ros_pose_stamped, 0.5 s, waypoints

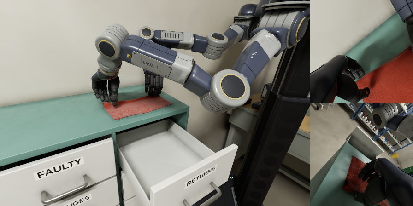R 474 209 1050, 8 9 -99, -60 80 2, 32, tips 15 23 124, 21 70 125, 4 71 125, -13 71 122, -28 73 109. L 598 338 1051, 1 -1 -100, -71 71 -1, 32, tips 15 -24 125, 21 -70 125, 4 -70 125, -12 -71 122, -28 -73 110. Camera 327 814 1285, 20 -88 -42, -97 -24 3
right_pose: {position: {x: 0.4736, y: 0.2091, z: 1.0503}, orientation: {x: -0.318, y: 0.946, z: 0.029, w: 0.054}}
right_gripper: {position: 0.0321}
right_thumb: {thumb_x: 0.0147, thumb_y: 0.0233, thumb_z: 0.1241}
right_index: {index_x: 0.0212, index_y: 0.0703, index_z: 0.1251}
right_middle: {middle_x: 0.0039, middle_y: 0.0706, middle_z: 0.1253}
right_ring: {ring_x: -0.0127, ring_y: 0.0706, ring_z: 0.1219}
right_little: {little_x: -0.0277, little_y: 0.0731, little_z: 0.1091}
left_pose: {position: {x: 0.5975, y: 0.3382, z: 1.0506}, orientation: {x: -0.384, y: 0.923, z: -0.004, w: 0.002}}
left_gripper: {position: 0.0316}
left_thumb: {thumb_x: 0.0151, thumb_y: -0.0236, thumb_z: 0.1247}
left_index: {index_x: 0.0208, index_y: -0.0703, index_z: 0.1252}
left_middle: {middle_x: 0.0037, middle_y: -0.0701, middle_z: 0.1251}
left_ring: {ring_x: -0.0125, ring_y: -0.0708, ring_z: 0.1219}
left_little: {little_x: -0.0278, little_y: -0.0728, little_z: 0.1097}

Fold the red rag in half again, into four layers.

right_pose: {position: {x: 0.4156, y: 0.1973, z: 1.1099}, orientation: {x: -0.250, y: 0.965, z: 0.069, w: 0.037}}
right_gripper: {position: 0.0411}
right_thumb: {thumb_x: 0.0148, thumb_y: 0.0192, thumb_z: 0.1242}
right_index: {index_x: 0.0212, index_y: 0.0743, index_z: 0.1250}
right_middle: {middle_x: 0.0040, middle_y: 0.0744, middle_z: 0.1253}
right_ring: {ring_x: -0.0126, ring_y: 0.0748, ring_z: 0.1218}
right_little: {little_x: -0.0277, little_y: 0.0770, little_z: 0.1090}
left_pose: {position: {x: 0.5841, y: 0.3279, z: 1.0861}, orientation: {x: -0.509, y: 0.861, z: -0.004, w: 0.002}}
left_gripper: {position: 0.0416}
left_thumb: {thumb_x: 0.0151, thumb_y: -0.0193, thumb_z: 0.1245}
left_index: {index_x: 0.0207, index_y: -0.0754, index_z: 0.1253}
left_middle: {middle_x: 0.0037, middle_y: -0.0757, middle_z: 0.1253}
left_ring: {ring_x: -0.0124, ring_y: -0.0749, ring_z: 0.1218}
left_little: {little_x: -0.0277, little_y: -0.0769, little_z: 0.1095}
